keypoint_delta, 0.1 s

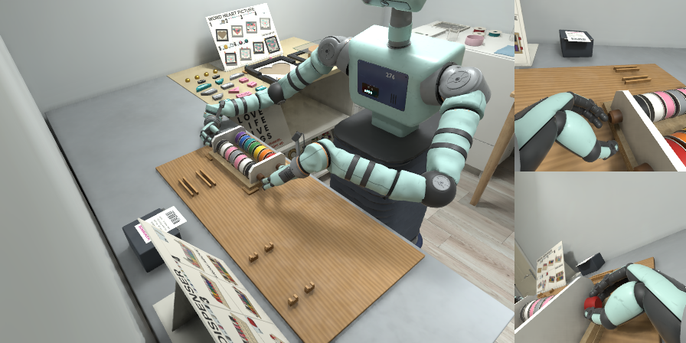R -184 655 1012, 59 20 -78, -78 -11 -62, 14, tips 13 25 104, 21 49 105, 6 53 105. L 5 655 793, -30 65 70, 77 -26 58, 30, tips 13 -18 104, 21 -61 105, 5 -61 106. Base. Camera 704, -4 62 78, 100 6 0

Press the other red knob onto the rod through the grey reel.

R499500501490498493511501509t501516495i498493497m499490496 L501500498504498503497501498t500500500i499500500m500500500 B500500500
